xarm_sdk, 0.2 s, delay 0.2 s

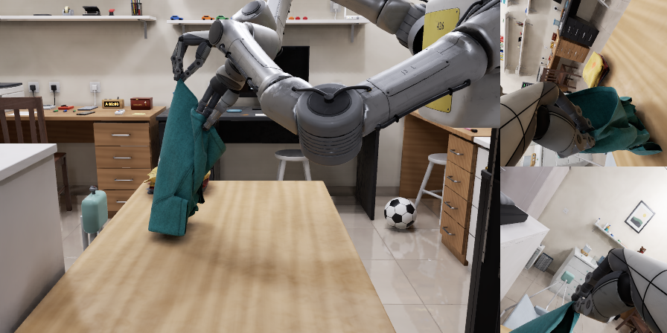R 725 -83 1154, 45 -4 -89, 89 -8 46, 0, tips 17 44 135, 26 55 136, 6 52 136, -11 51 132. L 652 11 1047, 54 12 -83, -19 98 1, 0, tips 17 -42 135, 25 -55 136, 6 -52 136, -11 -51 131. Base. Camera 528 1154 1222, 2 -97 -24, -100 -2 0
right.set_servo_cartesian([725.2, -82.5, 1153.9, 152.9, -0.2, 84.6])
right.set_gripper_position(0)
right.move_thumb(17.5, 44.4, 134.7)
right.move_index(25.8, 54.5, 135.9)
right.move_middle(6.2, 51.6, 135.8)
right.move_ring(-11.1, 51.1, 131.8)
left.set_servo_cartesian([651.7, 10.5, 1047.1, 179.0, 33.4, -169.5])
left.set_gripper_position(0)
left.move_thumb(17.0, -41.9, 135.0)
left.move_index(25.4, -54.8, 135.9)
left.move_middle(6.1, -51.9, 135.8)
left.move_ring(-11.1, -51.3, 131.4)
base.move(0.0, 0.0, 0.0)

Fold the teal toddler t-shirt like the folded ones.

right.set_servo_cartesian([719.9, -77.7, 1145.7, 151.5, -0.6, 94.9])
right.move_thumb(19.0, 60.8, 129.0)
right.move_index(23.0, 43.7, 131.9)
right.move_middle(6.1, 47.2, 133.1)
right.move_ring(-11.1, 51.6, 131.8)
left.set_servo_cartesian([654.6, 39.3, 1070.2, 178.0, 30.2, -170.6])
left.move_thumb(18.8, -59.5, 128.3)
left.move_index(22.3, -43.2, 131.8)
left.move_middle(5.8, -46.6, 132.9)
left.move_ring(-11.1, -52.0, 131.4)
base.move(-0.1, 0.1, 0.0)
